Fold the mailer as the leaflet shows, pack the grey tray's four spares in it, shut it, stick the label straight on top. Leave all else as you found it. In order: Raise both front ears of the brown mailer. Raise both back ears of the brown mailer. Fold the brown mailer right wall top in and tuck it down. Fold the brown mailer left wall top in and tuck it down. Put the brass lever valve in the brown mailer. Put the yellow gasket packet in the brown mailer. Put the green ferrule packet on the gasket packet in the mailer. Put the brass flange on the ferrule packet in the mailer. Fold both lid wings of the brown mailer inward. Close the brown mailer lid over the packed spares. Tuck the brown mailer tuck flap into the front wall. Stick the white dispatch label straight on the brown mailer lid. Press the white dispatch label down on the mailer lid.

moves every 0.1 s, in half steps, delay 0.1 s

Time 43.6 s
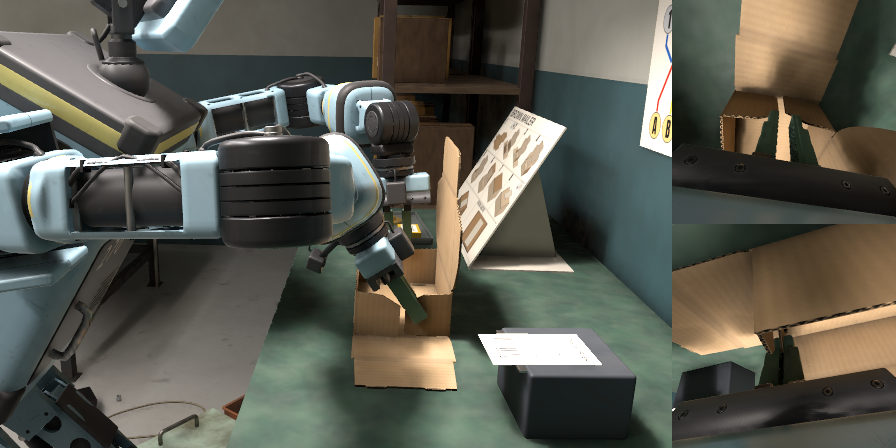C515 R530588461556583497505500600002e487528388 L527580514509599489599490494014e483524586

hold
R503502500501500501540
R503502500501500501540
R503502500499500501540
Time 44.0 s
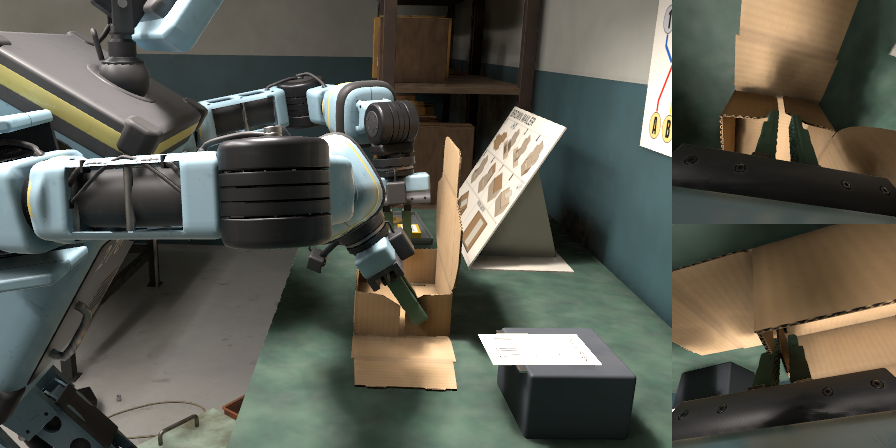C515 R530588461556583497505500600019e487528388 L527580514509599489599490494015e483524586

R503502500499500501538
hold
hold
hold
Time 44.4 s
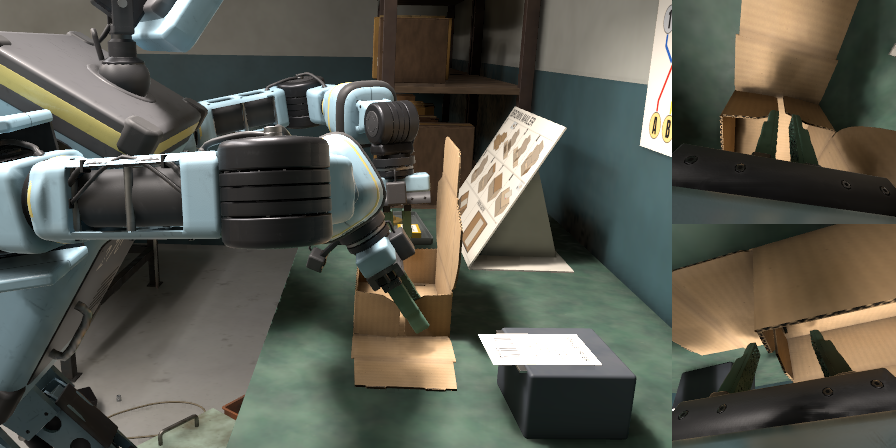C515 R530588461555583497505500600064e487528388 L527580514509599489599490494015e483524586

hold
R503492500499500504500
R500470500501502511500
R500448500502502515500
R503438500501500517500
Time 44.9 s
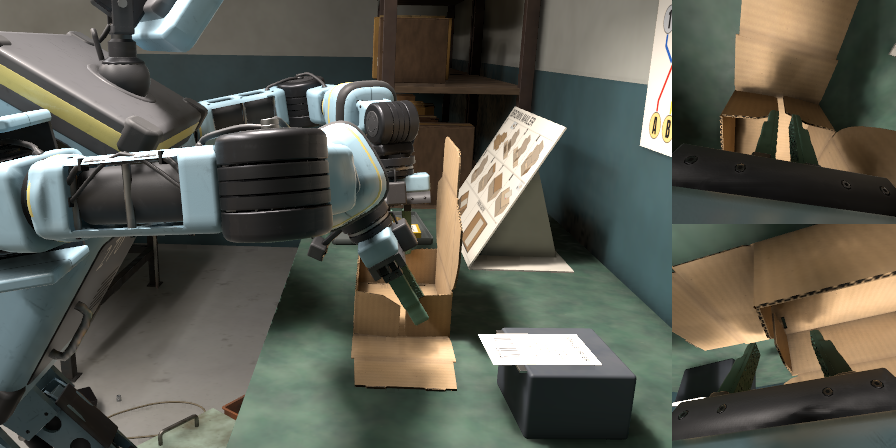C515 R530583461551586497506500600064e487526388 L527580514509599489599490494015e483524586

R498446485500500521500
R486474444500500530500
R478498408502500537500
R476506395504500541500
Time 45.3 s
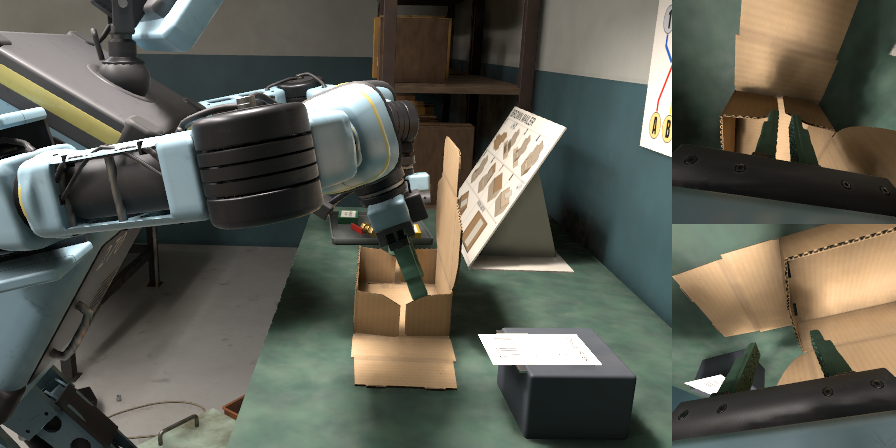C515 R527574453534594497505501600064e484521384 L527580514509599489599490494015e483524586

R478506396502500542500e461512438
R478504399502500542500e463508448
R482514403502500537500e463514451
R490540413e465522455
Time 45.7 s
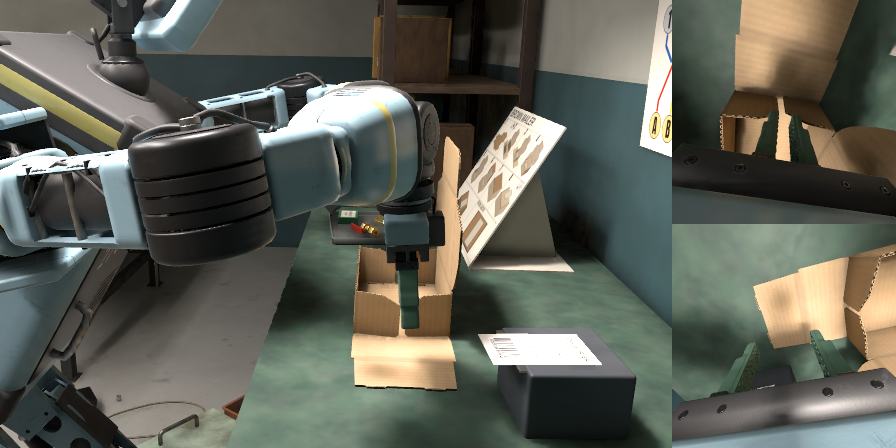C515 R522575431505600500505500600064e475524370 L527580514509599489599490494015e483524586

R497564422
R499570424
R501558436
R501534466
